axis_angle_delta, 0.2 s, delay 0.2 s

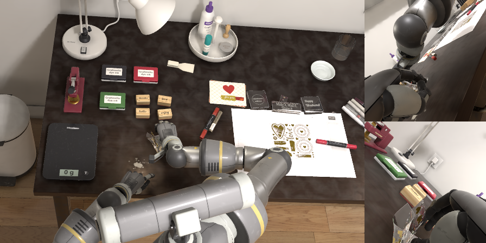R 590 -389 786, 35 -23 -91, 77 -48 42, 20, tips 13 23 105, 18 55 105, 3 56 105, -10 56 102, -24 57 92. L 481 -193 803, 6 -37 -93, -16 91 -38, 0, tips 27 -65 80, 25 -92 102, 5 -33 54, -8 -32 50, -18 -32 46. Camera -20 426 2360, 31 -48 -82, -72 -68 12

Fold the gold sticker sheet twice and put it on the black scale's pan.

right position: 0.6 0.2 0.1; rotation: 0.08 0.16 0.98 12.9; gripper: 2.8; thumb: 0.0 -0.5 0.0; index: 0.0 0.6 0.0; middle: 0.0 0.5 0.0; ring: 0.0 0.5 0.0; little: 0.1 0.6 0.0
left position: -0.1 0.0 0.0; thumb: 0.0 0.0 0.0; index: 0.0 0.0 0.0; middle: -0.1 0.0 0.0; ring: 0.0 0.0 0.0; little: 0.0 0.1 0.1
